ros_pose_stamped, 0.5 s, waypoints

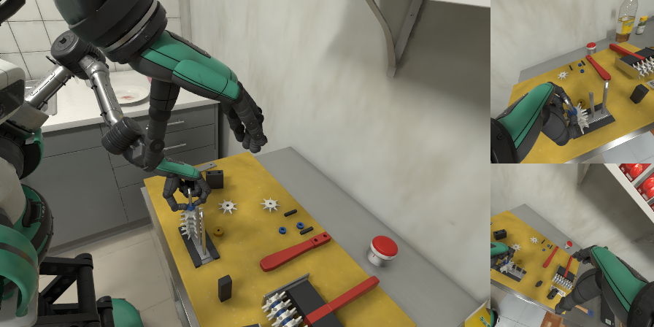R 394 -302 434, 0 0 -100, 100 0 0, 96, tips 15 -12 123, 21 106 124, 4 106 125, -13 107 122, -28 104 102. L 429 -124 144, -1 -37 -93, -100 1 0, 6, tips 18 -32 106, 18 -60 108, 6 -44 67, -10 -42 59, -22 -40 54. Base. Camera 299 -564 613, 42 69 -59, 87 -49 6
right_pose: {position: {x: 0.3944, y: -0.3024, z: 0.4343}, orientation: {x: -0.708, y: -0.707, z: 0.000, w: 0.000}}
right_gripper: {position: 0.0960}
right_thumb: {thumb_x: 0.0149, thumb_y: -0.0120, thumb_z: 0.1231}
right_index: {index_x: 0.0211, index_y: 0.1056, index_z: 0.1242}
right_middle: {middle_x: 0.0039, middle_y: 0.1062, middle_z: 0.1253}
right_ring: {ring_x: -0.0126, ring_y: 0.1067, ring_z: 0.1216}
right_little: {little_x: -0.0282, little_y: 0.1044, little_z: 0.1022}
left_pose: {position: {x: 0.4290, y: -0.1241, z: 0.1441}, orientation: {x: 0.691, y: -0.697, z: 0.133, w: 0.136}}
left_gripper: {position: 0.0057}
left_thumb: {thumb_x: 0.0179, thumb_y: -0.0316, thumb_z: 0.1061}
left_index: {index_x: 0.0180, index_y: -0.0604, index_z: 0.1078}
left_middle: {middle_x: 0.0064, middle_y: -0.0442, middle_z: 0.0665}
left_ring: {ring_x: -0.0099, ring_y: -0.0418, ring_z: 0.0591}
left_little: {little_x: -0.0219, little_y: -0.0401, little_z: 0.0537}
base: {forward: 0.0000, left: 0.0000, turn_left: 0.000}

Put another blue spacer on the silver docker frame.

right_pose: {position: {x: 0.3945, y: -0.3023, z: 0.4343}, orientation: {x: -0.708, y: -0.707, z: 0.000, w: 0.000}}
left_pose: {position: {x: 0.4281, y: -0.1235, z: 0.1376}, orientation: {x: 0.691, y: -0.697, z: 0.134, w: 0.136}}
left_gripper: {position: 0.0026}
left_thumb: {thumb_x: 0.0177, thumb_y: -0.0330, thumb_z: 0.1051}
left_index: {index_x: 0.0190, index_y: -0.0563, index_z: 0.1062}
left_middle: {middle_x: 0.0064, middle_y: -0.0442, middle_z: 0.0658}
left_little: {little_x: -0.0213, little_y: -0.0403, little_z: 0.0533}
